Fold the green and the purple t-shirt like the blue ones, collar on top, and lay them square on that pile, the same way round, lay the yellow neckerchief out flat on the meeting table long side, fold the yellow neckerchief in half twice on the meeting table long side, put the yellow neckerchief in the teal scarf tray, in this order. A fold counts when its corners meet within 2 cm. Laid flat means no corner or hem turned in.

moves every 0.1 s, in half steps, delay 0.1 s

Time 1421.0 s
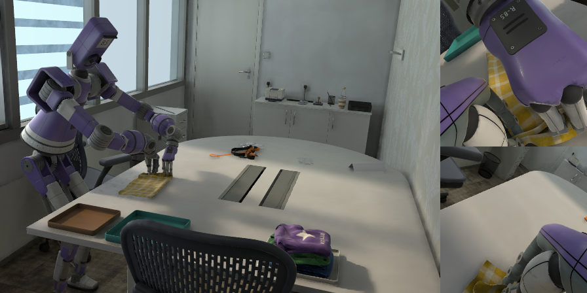C515 R414688816500600500515500599000t515538626i521552626m504550626r487547622e372623734 L436686813500600501510499599000t516459622i521444625m504444624r488447622e391619886

R498492496503500500500t501515495i499491497m501494498 L499490494
R499484492t501520492i499488495m501493496 L499484494503500500500
R498476489506498499500 L500480493
R498472489506498499500i498489496 L498478489504500501500
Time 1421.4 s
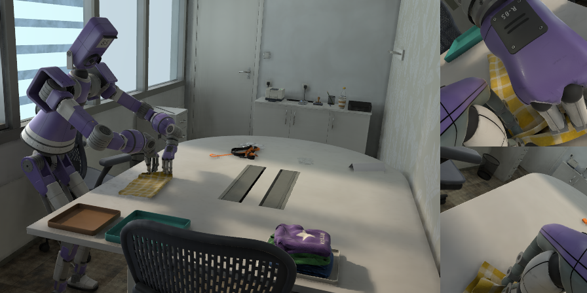C515 R414686815500600501515499599000t515539626i522551626m504549626r487547622e371623732 L436684812500600501510499599000t516459622i521444625m504444624r488447622e392618886

R498472486506498499500t501519493 L499476487504500501500
R498476489506498499500 L499476487504500498500
R499482492 L499482492503500500500
R498486496503500500500m501494497 L500490497
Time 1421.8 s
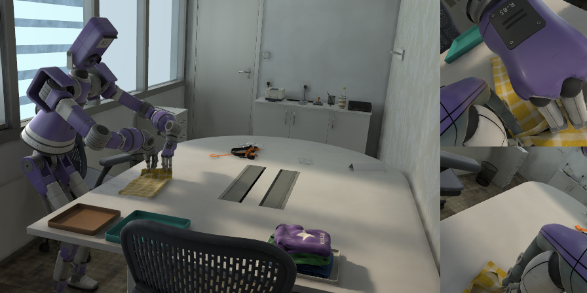C515 R414680813501600506513494599000t515539625i521551626m503549626r487547622e370621727 L436679810501600505510495599000t516459622i521444625m504444624r488447622e393617885

L500496497
hold
R500500500 L500500500
hold
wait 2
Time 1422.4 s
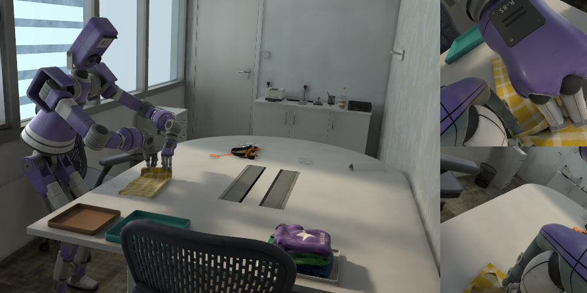C515 R414679812501600507514493599000t515539625i521551626m503549626r487547622e370621725 L436678809501600505510495599000t516459622i521444625m504444624r488447622e394616885

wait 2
R501490496504500501500 L501492496503500500500
R501480491507500500500 L500482490506500499500
R499474487510500500500e491492474 L497474483507502500500
R497468483514502498500e487492466 L498470479508502499500
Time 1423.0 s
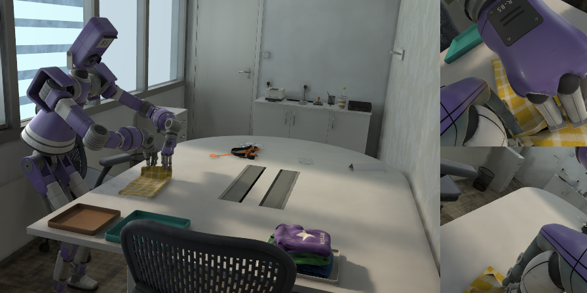C515 R414677811501600509514491599000t515539625i521551626m503548626r487547622e369621724 L436676809501600507510493599000t516459622i521444625m504444624r488447622e395616885

R498466479514502498500 L497468476510502500500
R496468475516502499500 L497468473510502500500
R497470473516502499500 L496468470508502499500
R498472472514500498500 L496470470508502499500i500506498
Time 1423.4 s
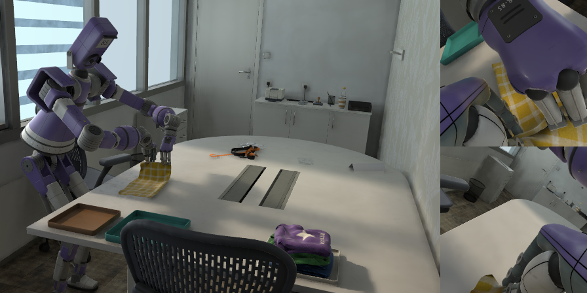C515 R413669807503598521515478596000t515539625i521551626m503548626r487547622e366619716 L435668803502599515512485598000t516459622i521444625m504444624r488447622e399613881

R496474470513500499500 L498472472507502500500
R493476468513500499500 L498474469506502499500
R492482473511500498500 L497480473506502499500
R495488479510500500500 L498486479
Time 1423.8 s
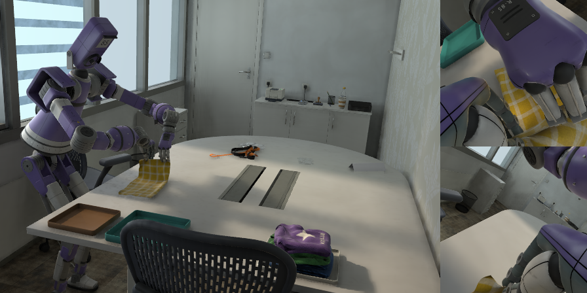C515 R412664801505595529515470594000t515539625i521551626m503548626r487547622e360620709 L435663798503598519513481597000t516459622i521444625m504444624r488447622e402611875

R497494490 L500494490
L500498497
hold
R500500500
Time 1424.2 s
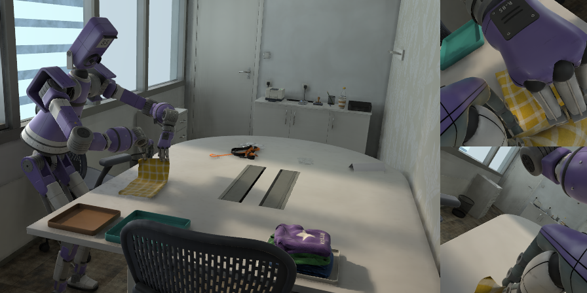C515 R411662799505594534515466593000t515539625i521551626m503548626r487547622e357620707 L434661795503598521513479597000t516459622i521444625m504444624r488447622e404611872

hold
hold
hold
hold
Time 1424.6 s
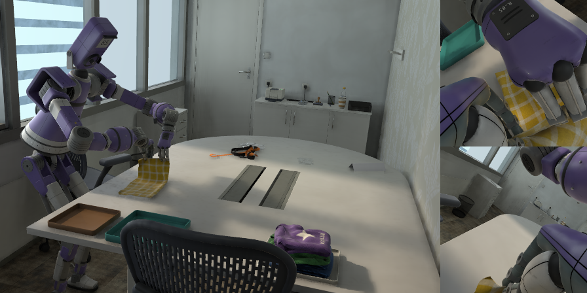C515 R411662799505594534515466593000t515539625i521551626m503548626r487547622e357620707 L434661795503598520513479597000t516459622i521444625m504444624r488447622e404611872

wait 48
B500498500
B500493500
B501486500
B501480500
B502474501
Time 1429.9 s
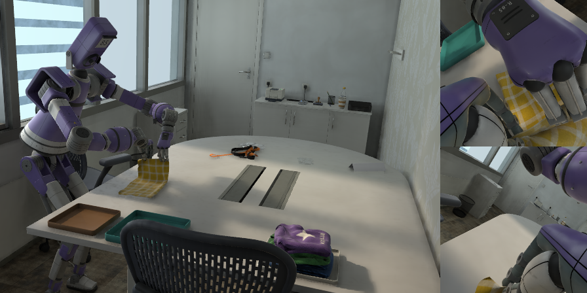C515 R411662796505594533515466593000t515539625i521551626m503548626r487547622e357620704 L434661792503598520513480597000t516459622i521444625m504444624r488447622e403611870

B502470501
B502467500
B502467500
B502466501
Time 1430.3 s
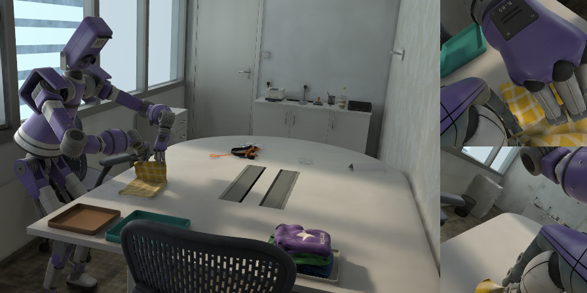C515 R408662783505594534515466593000t515539625i521551626m503548626r487547622e354620692 L431661780503598520513479597000t516459622i521444625m504444624r488447622e400611857

B502467501
B502470500
B502473500
B502477500
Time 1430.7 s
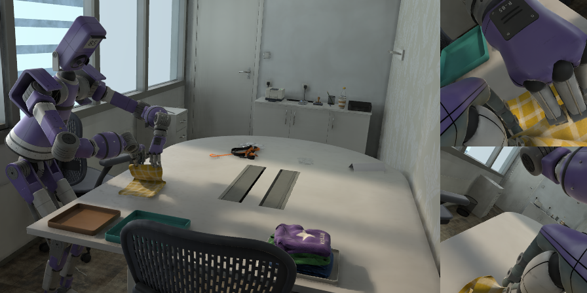C515 R405662769505594534514466593000t515539625i521551626m503548626r487547622e351620678 L428661766503598521513479597000t516459622i521444625m504444624r488447622e397611843

B501483500
B500489500
hold
hold
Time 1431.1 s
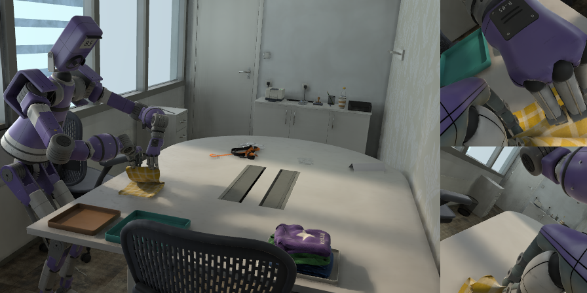C515 R403662761505594534514466593000t515539625i521551626m503548626r487547622e349620670 L426661758503598521513479597000t516459622i521444625m504444624r488447622e395611835

hold
hold
hold
hold
